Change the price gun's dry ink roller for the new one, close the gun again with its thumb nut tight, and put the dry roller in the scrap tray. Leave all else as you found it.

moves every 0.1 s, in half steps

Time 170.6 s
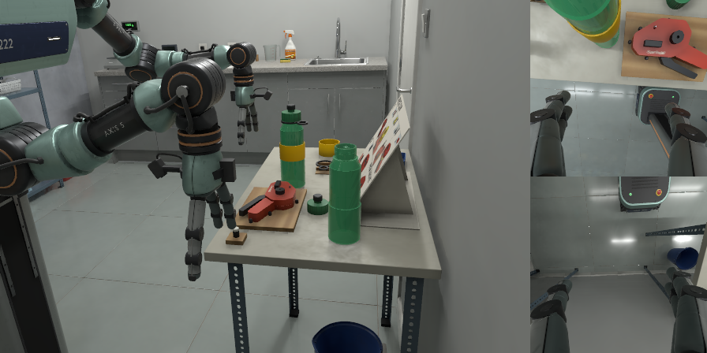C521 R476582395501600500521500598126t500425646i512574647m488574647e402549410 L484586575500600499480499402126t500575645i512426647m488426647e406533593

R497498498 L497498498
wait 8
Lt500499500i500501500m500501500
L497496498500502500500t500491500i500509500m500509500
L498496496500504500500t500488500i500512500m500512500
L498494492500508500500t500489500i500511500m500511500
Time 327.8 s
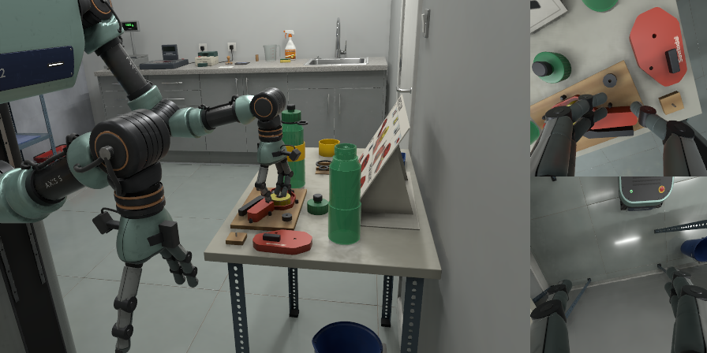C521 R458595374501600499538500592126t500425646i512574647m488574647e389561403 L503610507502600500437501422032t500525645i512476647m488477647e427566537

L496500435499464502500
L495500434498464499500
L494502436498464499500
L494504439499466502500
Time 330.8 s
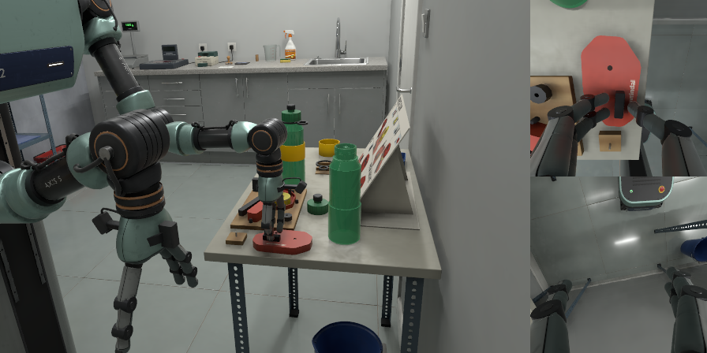C521 R458595374501600500538500592126t500425646i512574647m488574647e389561403 L500622481500600499473499404024t500521645i512479646m488481646e426565513

L499508502
L497506501
L497504501t500500499
hold
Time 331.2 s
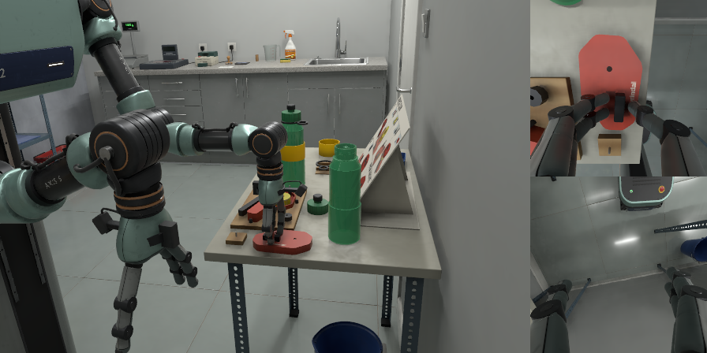C521 R458595374501600500538500592126t500425646i512574647m488574647e389561403 L500624481500600499473499404025t500522646i512479646m488480646e426565513

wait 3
L497496501
hold
hold
Lt500498500i500503500m500503500
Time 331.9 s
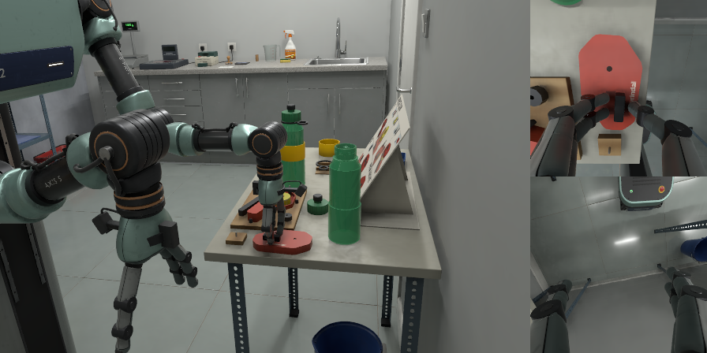C521 R458595374501600500538500592126t500425646i512574647m488574647e389561403 L500624481500600499473499404025t500522645i512479646m488480646e426565513

Lt500496500i500504500m500504500
Li500504500m500505500
Lt500496500i500504500m500505500
Lt500496500i500504500m500505500
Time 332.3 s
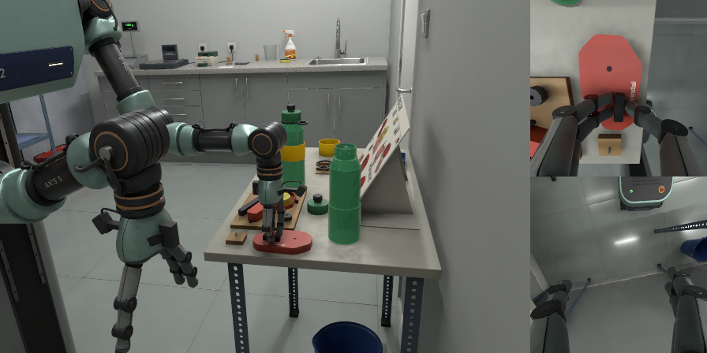C521 R458595374501600500538500592126t500425646i512574647m488574647e389561403 L500624481500600499473499404016t500517645i512484646m488485646e426565513

Lt500496500i500504500m500505500
Lt500496500i500504500m500505500
Lt500501500i500504500m500499500
Li500502500m500499499
Lt500491497i500505498m500508497
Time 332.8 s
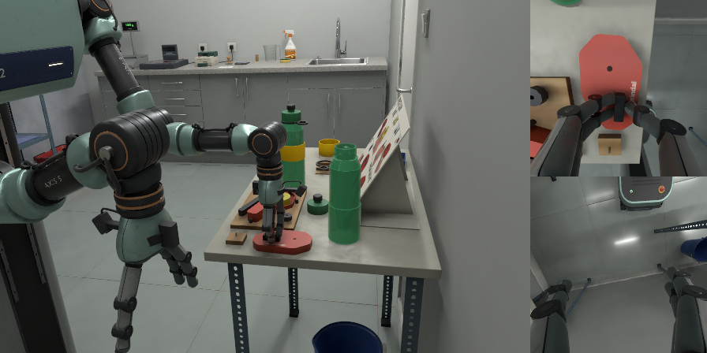C521 R458595374501600500538500592126t500425646i512574647m488574647e389561403 L500624481500600499473499404013t500517645i512488647m488487646e426565513

Lt500481492i500512495m500515494
Lt500474487i500518491m500520491
hold
Lm500520491
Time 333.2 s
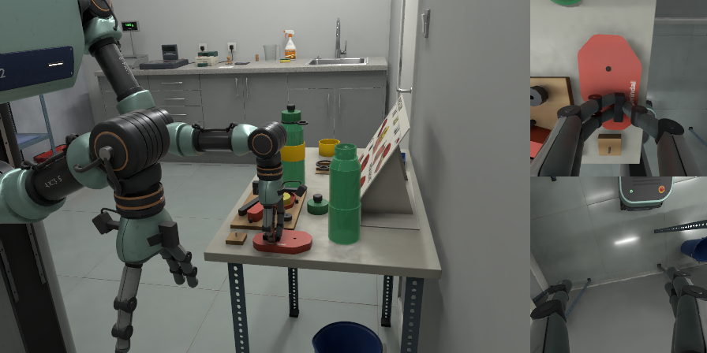C521 R458595374501600500538500592126t500425646i512574647m488574647e389561403 L500624481500600499473499404008t500513645i512488646m488488646e426565513

hold
Lt500477488
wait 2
L499496502
L499494502
L499488502
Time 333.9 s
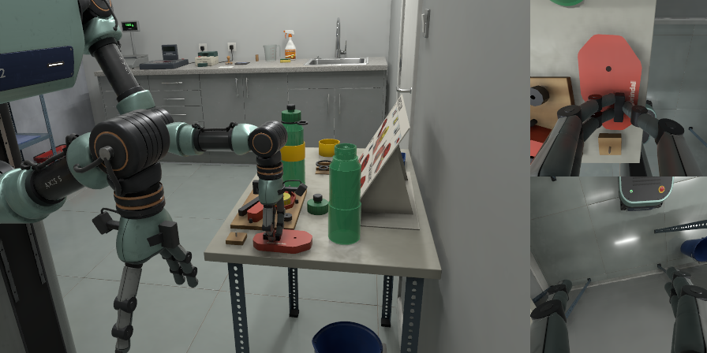C521 R458595374501600500538500592126t500425646i512574647m488574647e389561403 L500623481500600499473499404008t500514645i512489646m488489646e426565513

L497480501
L497474501
L497470501
L499464502
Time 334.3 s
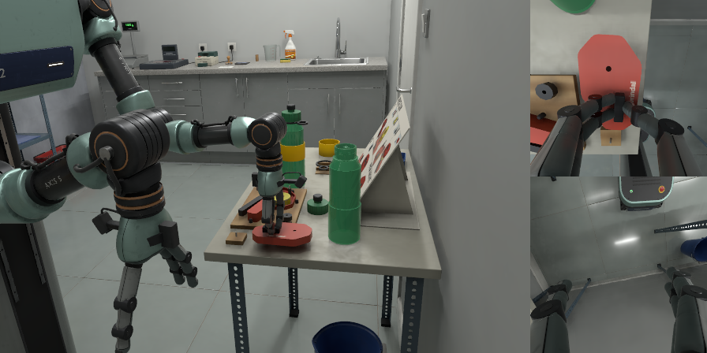C521 R458595374501600500538500592126t500425646i512574647m488574647e389561403 L500618482500600499473499404008t500514645i512489646m488489646e426565513

L499458502
L499452502500504500500
L498450503500512500500
L498456515500522500500
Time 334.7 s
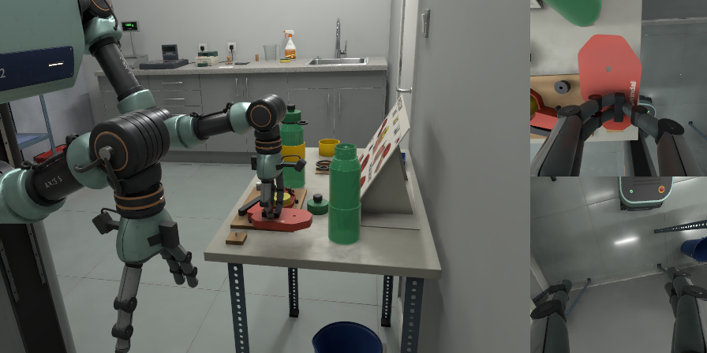C521 R458595374501600500538500592126t500425646i512574647m488574647e389561403 L500608482501600499467499406008t500514645i512489646m488489646e426564512

L499466530500532500500
L499480541500536500500
L501490549500536500500
L502492552500536500500
